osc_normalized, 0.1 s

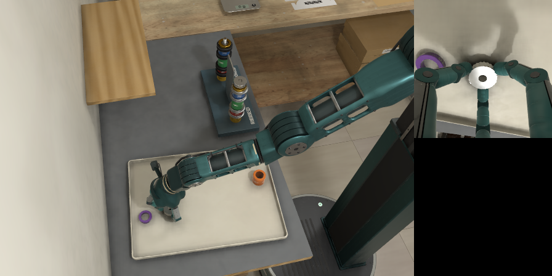R 647 -13 23, 0 0 -100, -97 22 0, 37, tips 0 -27 152, 23 13 152, -24 14 152. Base. Camera 645 484 1124, -12 -55 -83, -98 19 2

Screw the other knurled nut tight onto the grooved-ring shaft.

[-0.004, -0.003, 0.043, 0.000, 0.000, 0.000, 0.70, 0.000, 0.002, -0.008, -0.008, -0.001, -0.008, 0.009, -0.001, -0.008, 0.000, 0.000, 0.000]
